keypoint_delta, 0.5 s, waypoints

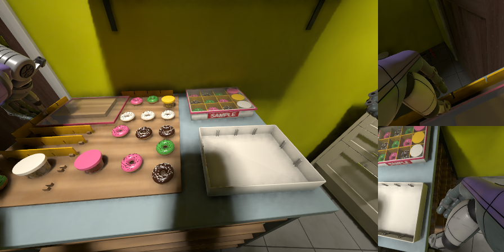R 420 138 219, -65 61 -46, -2 59 81, 39, tips 15 20 124, 21 74 125, 4 74 125, -12 75 122. L -570 273 397, -2 98 21, 100 0 8, 14, tips 15 -33 124, 21 -61 125, 4 -62 125, -12 -62 121. Base. Camera 319, 0 65 76, 100 0 0

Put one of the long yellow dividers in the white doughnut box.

R500500500t500500500i500500500m500500500 L500504501495500499505500499t500496499i500502500m500501500r500505500 B500500500
